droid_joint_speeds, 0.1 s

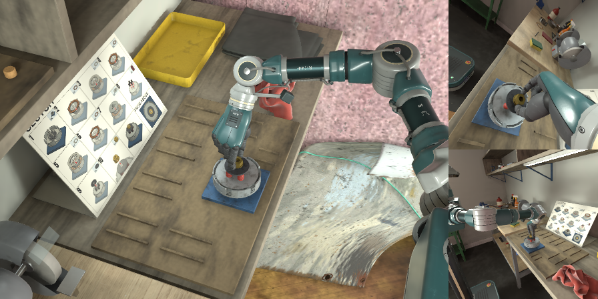R joints 100 66 -111 80 -47 71 98, 521 -321 117, -1 0 -100, 9 100 0, 15, tips 15 26 124, 16 68 125, 7 45 63, -10 43 56, -22 41 51. Torso joints 709. Base. Camera 246 503 1084, 24 -64 -73, -94 -35 0

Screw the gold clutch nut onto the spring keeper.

[0.03, -0.72, -0.28, -0.79, 0.04, 1.20, -1.84, 0.82, 0.000, 0.000, 0.000, 0.000, 0.000, 0.000, 0.000, 0.000, 0.000, 0.000, 0.000, 0.000, 0.000, 0.000, 0.000, -0.002, 0.000, 0.000, 0.00]
